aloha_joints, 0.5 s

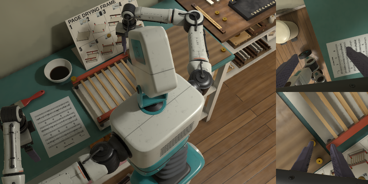R joints 99 45 -97 84 -81 89 -87, 522 -263 144, -2 4 -100, 81 58 1, 44. L joints 76 82 -55 115 98 -110 107, 353 406 213, 0 0 -100, 96 -29 0, 128. Torso joints 345. Base. Camera -356 416 1438, 42 -35 -84, -66 -75 -2
[1.320, 1.437, -0.951, 2.013, 1.706, -1.918, 1.866, 1.00, 1.725, 0.785, -1.698, 1.474, -1.421, 1.552, -1.511, 0.34, 0.345, 0.000, 0.000, 0.000]

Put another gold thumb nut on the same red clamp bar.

[1.320, 1.438, -0.951, 2.014, 1.705, -1.918, 1.867, 1.00, 1.627, 0.887, -1.731, 1.525, -1.523, 1.458, -1.846, 0.34, 0.345, 0.000, 0.000, 0.000]
